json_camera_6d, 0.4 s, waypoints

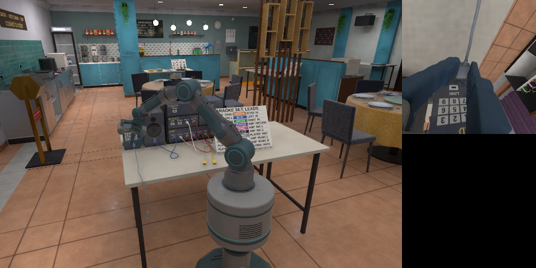R -442 74 1566, -33 80 49, -90 -12 -41, 18. Base. Camera 1511, -1 -93 -36
{"arm": {"position": [-0.442, 0.074, 1.566], "rotation": [0.272, 0.583, -0.766, -0.903, -0.120, -0.412], "gripper": 0.018}, "base": [0.000, 0.000, 0.000]}

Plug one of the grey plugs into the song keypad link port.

{"arm": {"position": [-0.462, 0.087, 1.622], "rotation": [0.271, 0.586, -0.764, -0.903, -0.121, -0.413], "gripper": 0.000}, "base": [0.000, 0.000, 0.000]}
